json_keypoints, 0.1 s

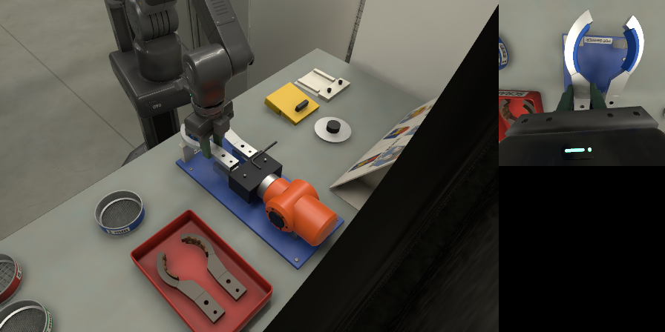R 514 -45 97, 0 0 -100, -38 92 0, 30. Base. Camera 1059 -277 723, -55 34 -76, 51 86 2
{"arm": {"points": [513.8, -44.8, 216.5, 523.3, -67.7, 96.5, 504.2, -21.5, 96.6]}, "base": [0.0, 0.0, 0.000]}

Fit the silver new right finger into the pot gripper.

{"arm": {"points": [512.8, -44.3, 214.6, 520.8, -63.8, 94.5, 504.5, -24.5, 94.6]}}
